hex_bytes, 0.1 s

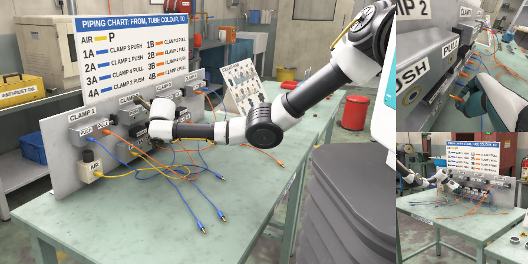R -148 468 1011, -39 90 18, 43 1 90, 0, tips 16 36 124, 16 58 125, 7 45 63, -10 43 56, -22 42 51. Base. Camera 528, 0 38 92, 100 -1 0

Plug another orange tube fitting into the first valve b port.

80C805805800800800FFF800800800800800800800800800800800800800800800800800800
